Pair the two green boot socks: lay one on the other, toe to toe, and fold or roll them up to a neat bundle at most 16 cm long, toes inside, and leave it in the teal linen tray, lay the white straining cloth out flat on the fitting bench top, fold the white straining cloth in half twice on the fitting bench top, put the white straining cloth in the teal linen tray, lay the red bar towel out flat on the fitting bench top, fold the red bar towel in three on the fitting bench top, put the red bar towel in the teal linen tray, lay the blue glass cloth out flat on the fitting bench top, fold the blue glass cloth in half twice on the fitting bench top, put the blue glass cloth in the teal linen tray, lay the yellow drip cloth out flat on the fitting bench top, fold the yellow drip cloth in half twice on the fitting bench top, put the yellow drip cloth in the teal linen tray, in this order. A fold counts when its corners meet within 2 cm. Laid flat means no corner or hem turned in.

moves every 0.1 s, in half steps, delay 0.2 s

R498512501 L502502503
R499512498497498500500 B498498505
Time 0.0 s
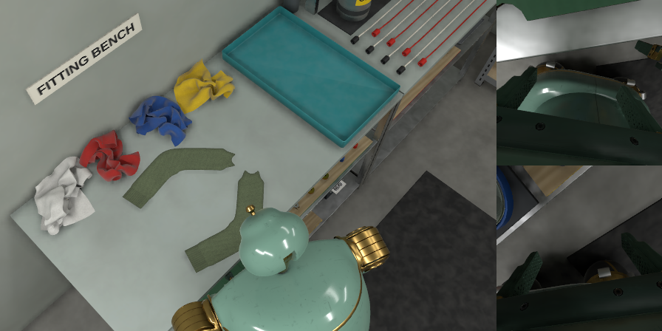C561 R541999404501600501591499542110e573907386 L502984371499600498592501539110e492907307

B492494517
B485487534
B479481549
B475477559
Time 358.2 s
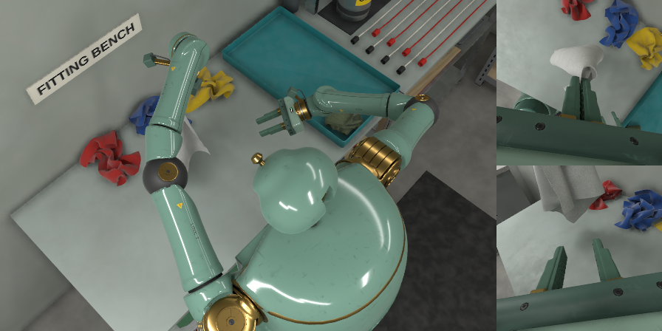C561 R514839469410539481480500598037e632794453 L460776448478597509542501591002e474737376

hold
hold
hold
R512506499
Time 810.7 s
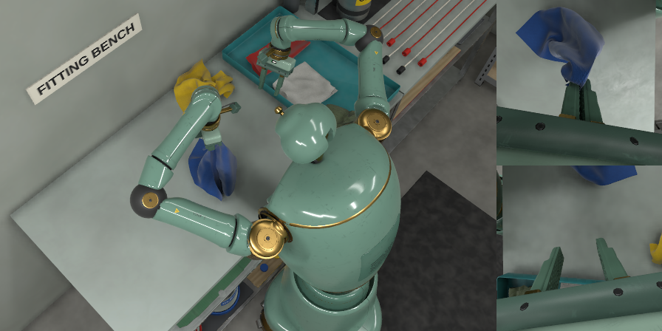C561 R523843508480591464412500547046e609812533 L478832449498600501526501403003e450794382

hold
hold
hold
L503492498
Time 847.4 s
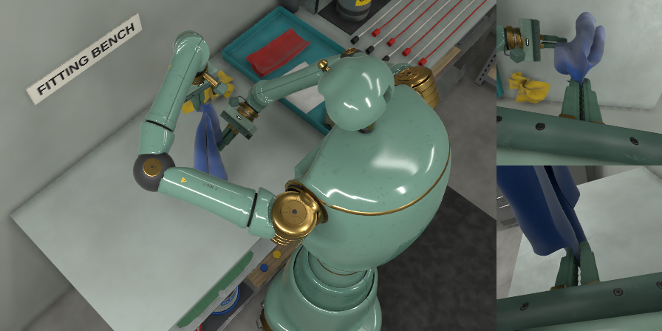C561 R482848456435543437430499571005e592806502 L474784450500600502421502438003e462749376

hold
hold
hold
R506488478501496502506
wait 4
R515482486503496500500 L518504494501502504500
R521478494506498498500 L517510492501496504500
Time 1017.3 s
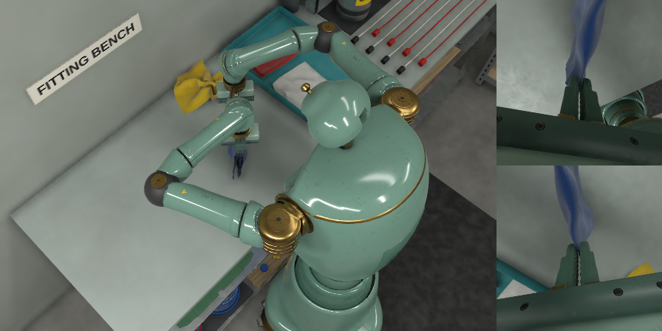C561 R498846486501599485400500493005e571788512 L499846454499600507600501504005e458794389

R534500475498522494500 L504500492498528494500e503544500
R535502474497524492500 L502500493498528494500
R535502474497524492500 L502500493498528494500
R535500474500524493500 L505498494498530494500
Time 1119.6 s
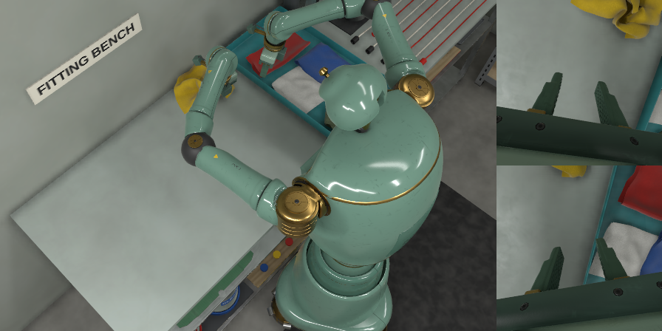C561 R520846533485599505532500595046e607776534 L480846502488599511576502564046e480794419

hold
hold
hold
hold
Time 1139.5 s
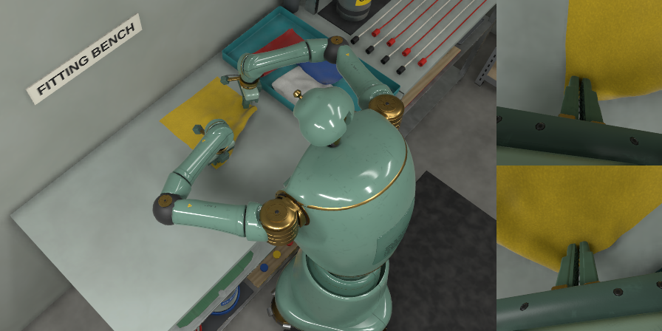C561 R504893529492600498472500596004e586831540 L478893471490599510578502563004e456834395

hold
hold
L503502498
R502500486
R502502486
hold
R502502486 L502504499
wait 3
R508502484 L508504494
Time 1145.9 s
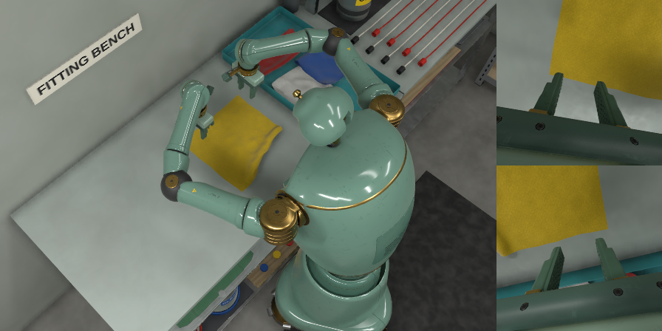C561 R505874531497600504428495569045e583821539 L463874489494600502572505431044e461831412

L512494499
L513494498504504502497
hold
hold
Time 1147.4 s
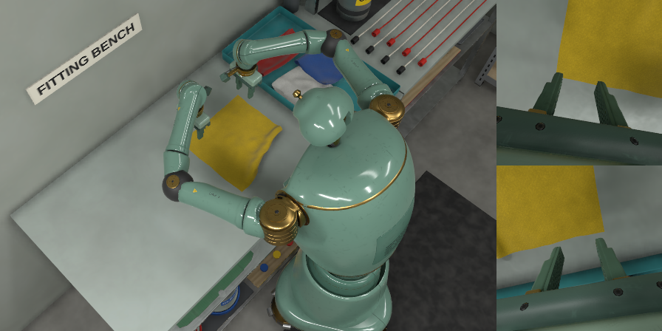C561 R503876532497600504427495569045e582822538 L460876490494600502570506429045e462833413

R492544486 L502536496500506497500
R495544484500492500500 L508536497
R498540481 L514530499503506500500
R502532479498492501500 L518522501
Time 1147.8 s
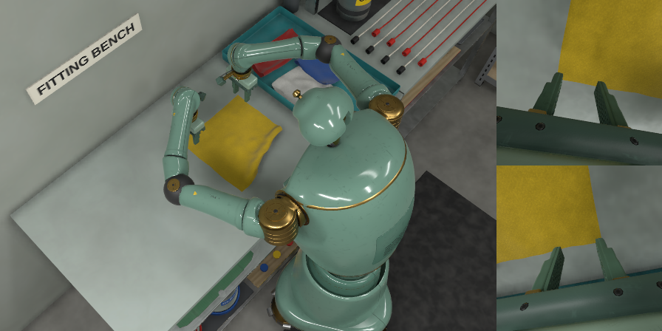C561 R501885534500600501427499568045e578828537 L456884489497600500570502429045e462839412

R500520477 L520516503
R501506474
R501498474
hold
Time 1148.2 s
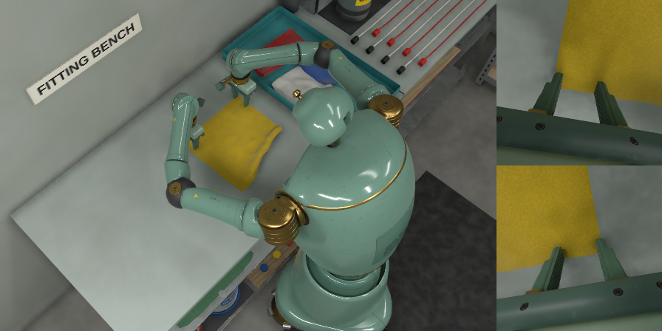C561 R500893535500600500427500568045e578833536 L456892489498600500571501429045e463843412

R502494473 L520490503
hold
R501496472 L521492502
R501500472 L521494502
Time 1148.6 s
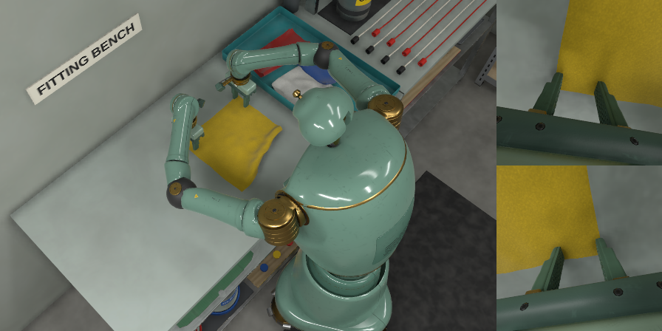C561 R500893535500600500427500568045e578833536 L455893489498600500571501429045e463843412

R502502473 L521494502
R502502473 L520494503
L520496503
L520496503
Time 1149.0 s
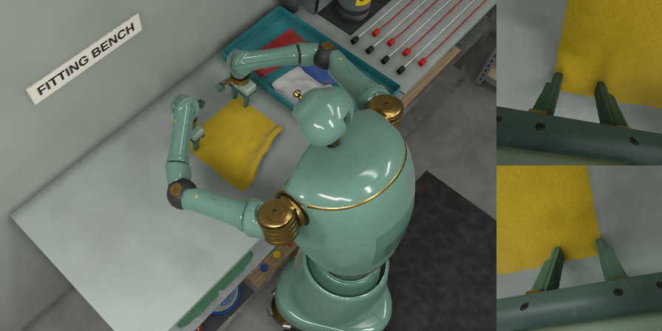C561 R500894535500600501427500568045e578834536 L456893489498600500571501429045e463844412

L520498503
hold
L520496503
R501500474
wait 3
R501502474
R501502474501492502497 L520496503503508500497
hold
R501502474500492503497 L520496503503506500497
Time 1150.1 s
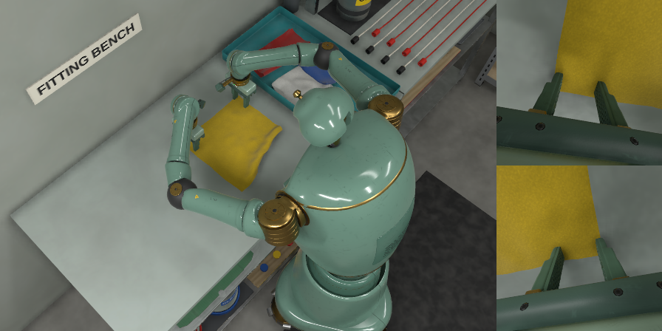C561 R500894535500600501427500568045e578834536 L456894489497600500571502429045e463844412

hold
R502500476501492502497 L520496503504508502497
hold
R502502476 L521494502503508500500
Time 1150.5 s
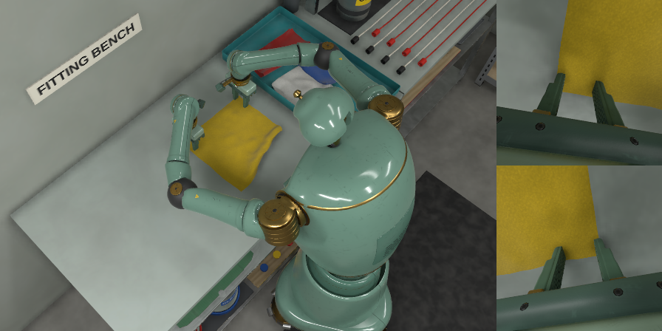C561 R500894534500600501427499569040e578834536 L456894489498600499571501430039e464844412

hold
hold
L521496502
L521496502504508502504
hold
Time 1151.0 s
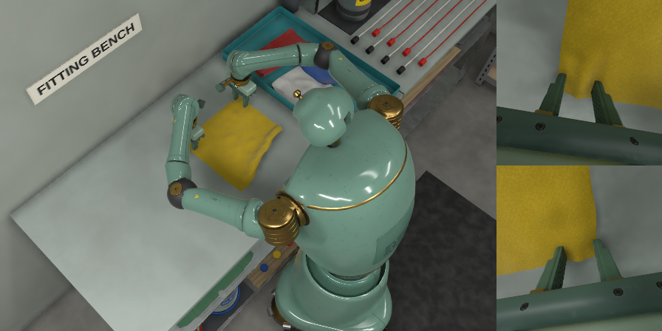C561 R500894534500600501427499568038e578834536 L456894489498600499571501429036e463844412

L520496503503508500497
hold
hold
hold
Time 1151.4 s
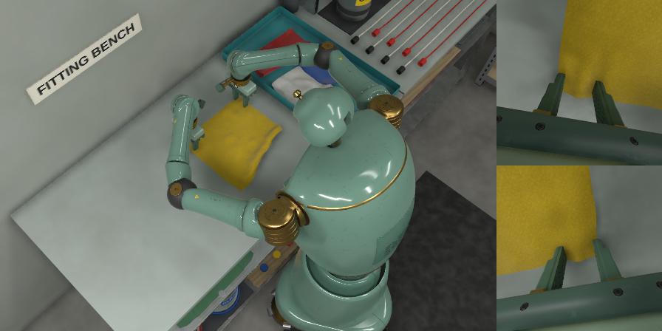C561 R500894534500600501427499568037e578834536 L456894489498600500570501429037e463844412

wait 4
L521494502
hold
L520496503
hold
hold
hold
R500504477
hold
R502502476 L521494502
L521496502
hold
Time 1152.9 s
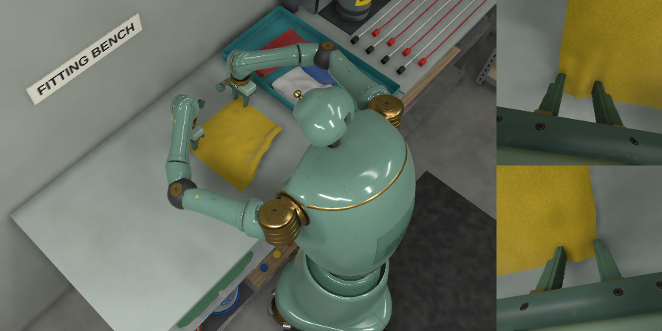C561 R500894534500600501427499568038e578834536 L456894489498600500571501429037e463844412

hold
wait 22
R502504476498492501497 L521496502503506500497
hold
R500502477501492502497
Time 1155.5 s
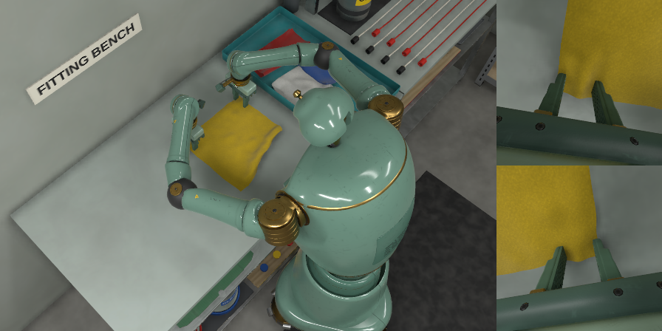C561 R500894534500600501427499568038e578834536 L456894489498600500571501429037e463844412

hold
R501502474
hold
hold
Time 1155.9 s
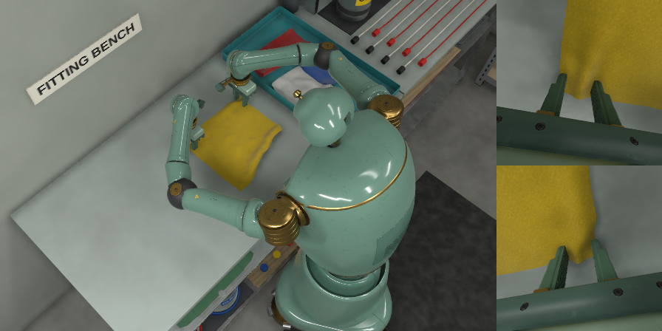C561 R500894534500600501427500569032e578834536 L456894489498600500571501430034e463844412

hold
R501502474500492503505
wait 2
R502502476500492500497 L520494503
hold
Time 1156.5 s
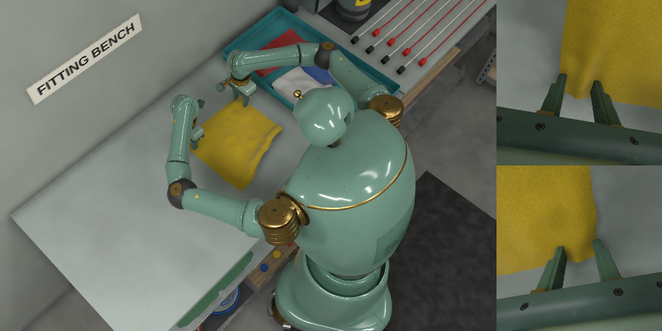C561 R500894534500600501427499569037e578834536 L456894489498600499571501430034e463844412

L521496502
hold
R501504474
R501502474
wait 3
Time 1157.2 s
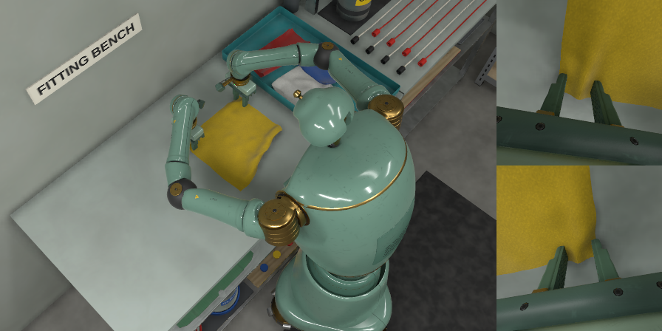C561 R500894535500600501427500569034e578834536 L455894489498600500571501430034e463844412

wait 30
R501502474501490502497 L522496503503508500497
hold
R502502473500492503497 L522496503504508502497
hold
R501502474501492502497 L521496502503508500497
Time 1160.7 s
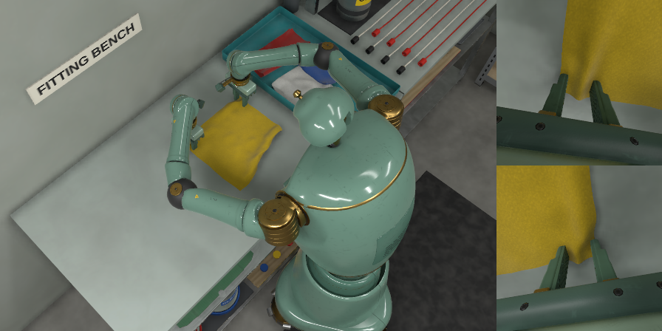C561 R500894535500600501427500568028e578834536 L455894489498600499571501430028e463844412

hold
hold
hold
R502502476498492501497 L520496503503508500497
hold
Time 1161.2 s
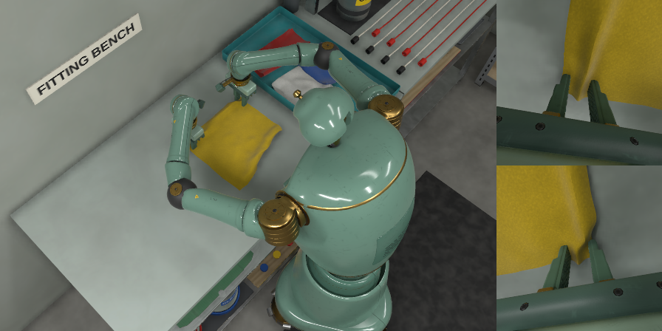C561 R500894534500600501427499569025e578834536 L455894489498600499571501430026e463844412

hold
R501502474501490502500 L521496502504508502500
R501504474501490502497 L521496502504508502497
hold
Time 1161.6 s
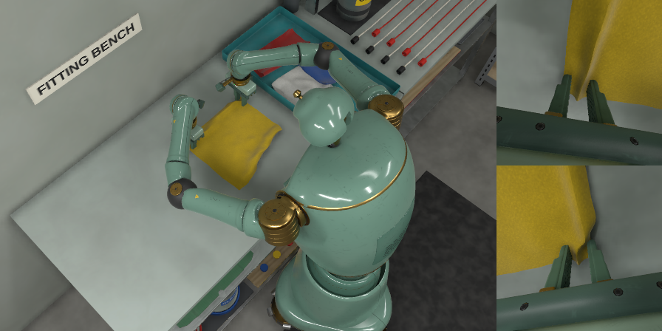C561 R500894534500600500427500569022e578834536 L455894489498600499571501430023e463844412

R502502476501492502497 L521496504503508500497
hold
R502502476498492501497 L521496502503508500497
hold
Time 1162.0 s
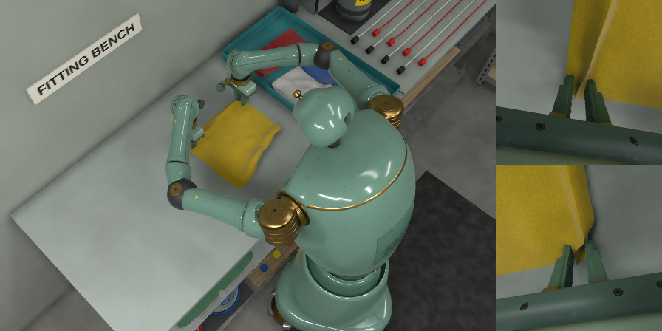C561 R500894534500600501427499568017e578834536 L455894489498600500571501430017e463844412

R501502474501492502500
hold
R501502474501490502497 L520496503504508502497
hold
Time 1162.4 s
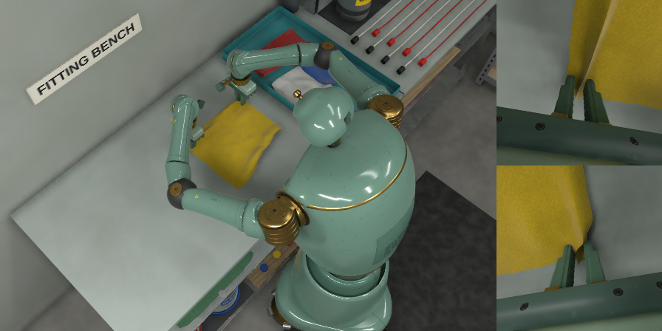C561 R500894535500600500427500569014e578834536 L455894489498600499571501429014e463844412

R502502476500492500497
hold
R502502476501492502497 L521496502503508500497
hold
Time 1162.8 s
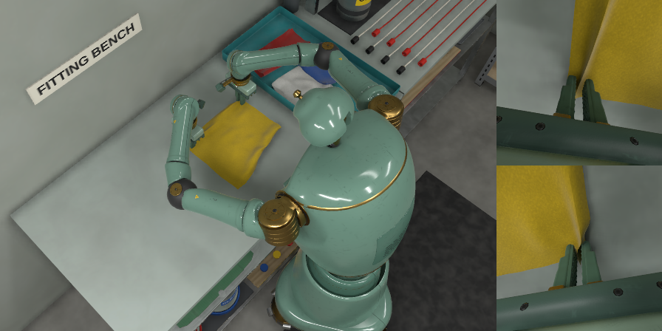C561 R500894535500600501427500569008e578834536 L455894489498600500571502429011e463844412

R501504474500490503506
hold
R504502475 L520498503
R504502475500492500500
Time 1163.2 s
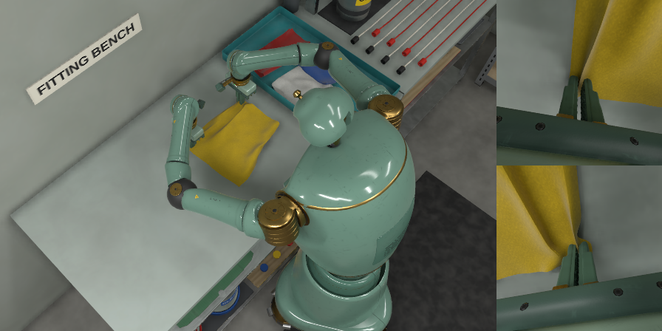C561 R500894535500600501427499569006e578834536 L456894489498600500571501429006e463844412

R501502474500492500497 L520496503504506502497
R501502474
R504502475501492502505 L520496503503508500500
L520496503503508500505
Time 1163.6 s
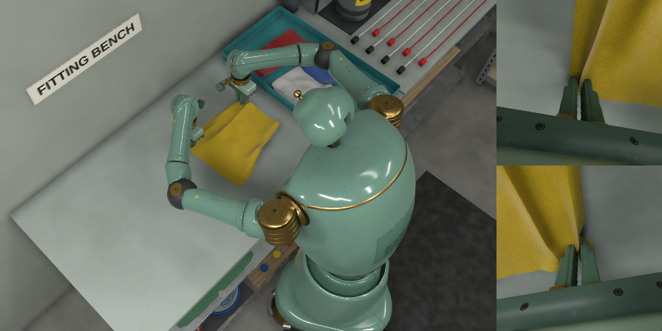C561 R500894535500600500427500569002e578834536 L455894489498600500571501429006e463844412

R501502474500490500497 L520496503504508502497
L520496503504508502497
hold
hold
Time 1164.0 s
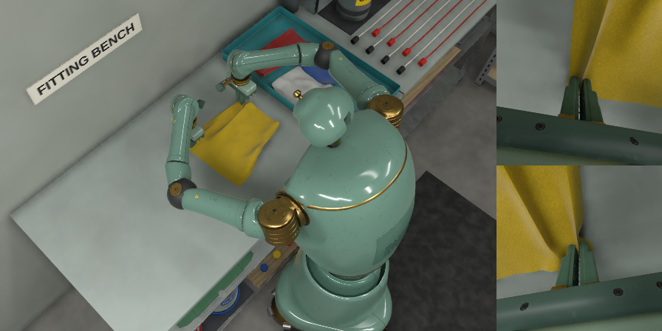C561 R500894535500600501427500569003e578834536 L455894489498600500571501429002e463844412

hold
R504502475501492502507 L520496503503506500507
hold
hold
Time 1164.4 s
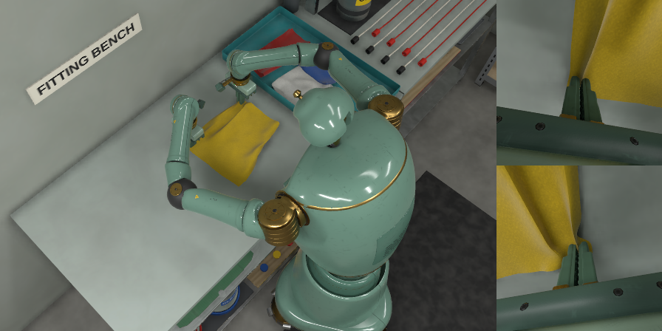C561 R500894535500600501427500569002e578834536 L455894489498600500571501429002e463844412

L520496500504508502500
hold
L520496503
hold
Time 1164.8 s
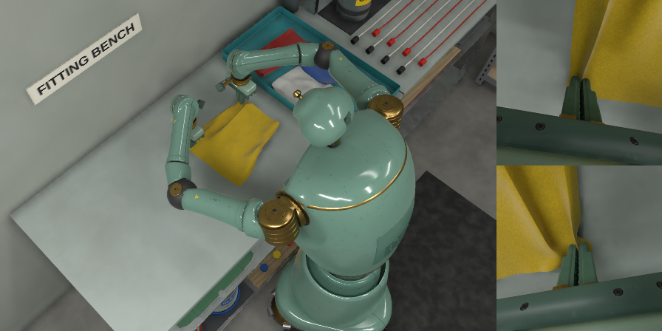C561 R500894535500600501427499569002e578834536 L455894489498600500571501430002e463844412

hold
R504490472 L520484500
R507478470 L520470497
R510460467500492500500 L524452495
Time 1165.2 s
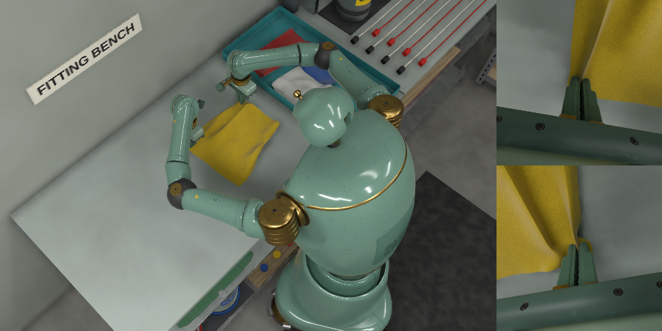C561 R500894535500600501427499569002e578834536 L456894489498600499571501430002e463844412

R517448462 L529442488
R528444457500494500500 L537438480501508502500
R537444452 L544438472501506502500
R543448448502496499500 L552442466501504502500
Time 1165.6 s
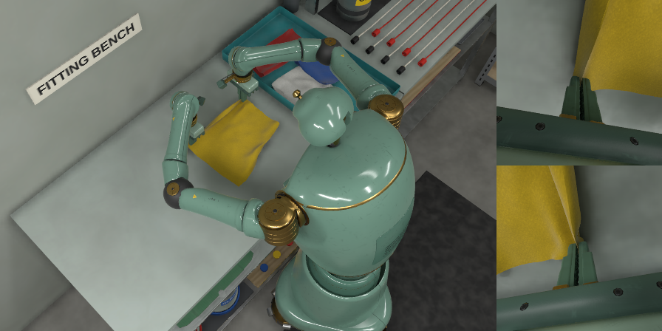C561 R502886532500600501428500569002e579830537 L457886487498600500571501430002e462840410

R548454444502496499500 L556450458
R547464447 L556460455500504500500
R547470447 L560466453
R551472444 L560474450
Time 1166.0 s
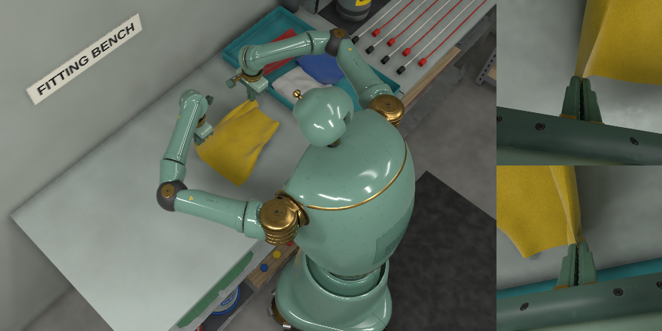C561 R511876524500600501428499570002e585822540 L465875479497600500571502430002e458832405

R555476443 L559478448e502506499
R554484449 L555484451
R549492455 L548490457
R537496462 L539494466
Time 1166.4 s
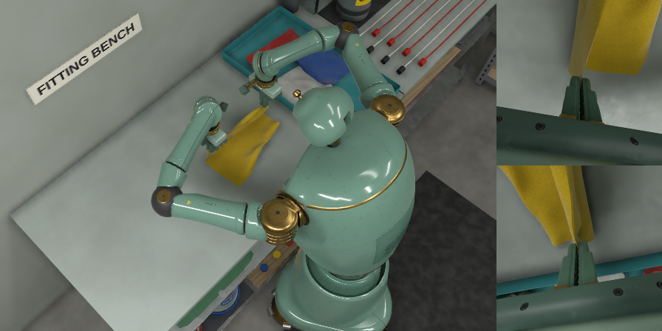C561 R522871514500600502427499568002e591817542 L477870469497600500570502429002e456827398

R524498469 L530496473
R513498480 L518498484
R506498491 L508498494
hold
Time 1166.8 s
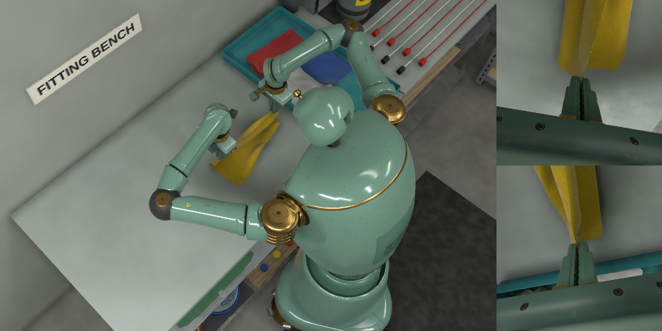C561 R529870507501600501427500568002e595815542 L484870462497600500570502429002e455825394

hold
L504498499500500500500
hold
hold
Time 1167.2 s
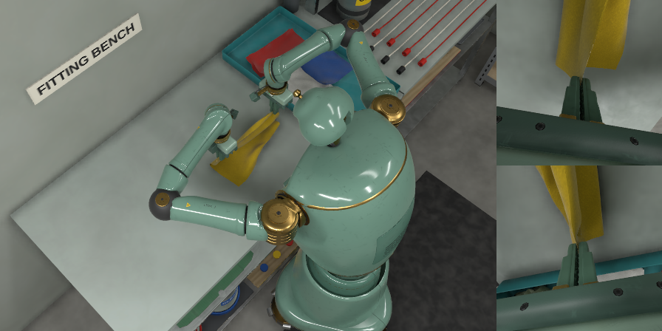C561 R529870507501600501427500568002e595814542 L484870462498600499570501429002e455825394

R501494494 L503496498
R502484496e484508495 L503488498e506504515
R502474496e486494491 L503476498e510484513
R502466496e488484487 L503464498e514472512
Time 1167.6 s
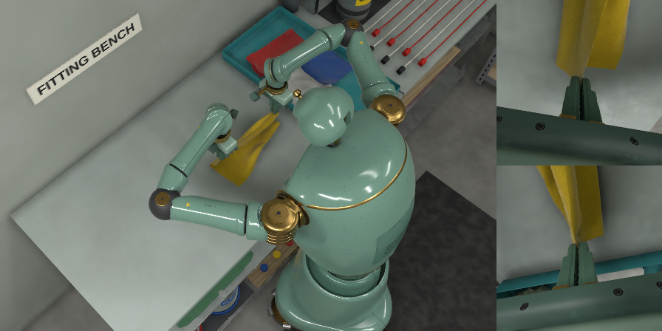C561 R529870507501600501427500568002e595814542 L484869462498600499570501429002e455824394

R501458494501500502500e488476484 L503458498501500502500e516466511
R501450494e487470482 L503450498e517460512
R502450496e485472484 L504450499e516464515
R502456496e482478483 L504454499e516472515
